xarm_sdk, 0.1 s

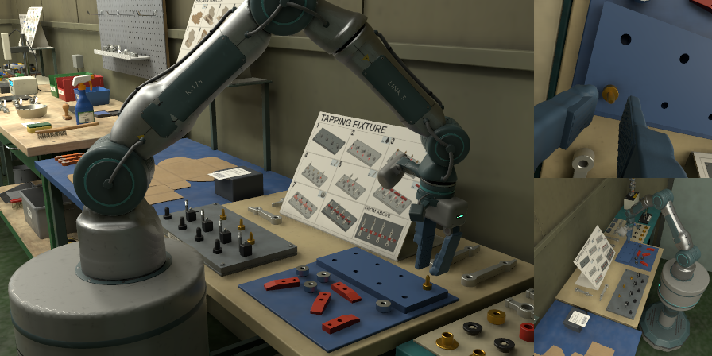R 508 -313 65, 1 12 -99, 10 99 12, 24. Base. Camera -405 -975 560, 60 75 -28, 78 -63 -3
arm.set_servo_cartesian([507.6, -312.8, 64.5, 173.1, -0.3, 174.2])
arm.set_gripper_position(229)
base.move(0.0, 0.0, 0.0)

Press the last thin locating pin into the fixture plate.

arm.set_servo_cartesian([507.8, -310.9, 64.7, 173.1, -0.3, 174.2])
base.move(0.3, 0.2, 0.0)
